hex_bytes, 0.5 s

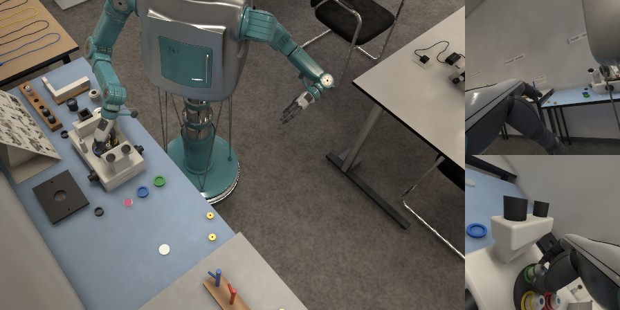R -409 1342 894, 0 100 0, -55 0 -84, 13, tips 15 27 124, 15 65 125, 7 44 71. L 295 1320 1065, -68 67 -28, 21 55 80, 96, tips 15 12 123, 21 -106 124, 4 -106 125. Base. Camera 1471, 5 84 54, 100 -6 0

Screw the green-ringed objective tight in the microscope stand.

800800800800800800F6673887D8058B779A803800800800800800800800800800000800800800800800800800800800800800800
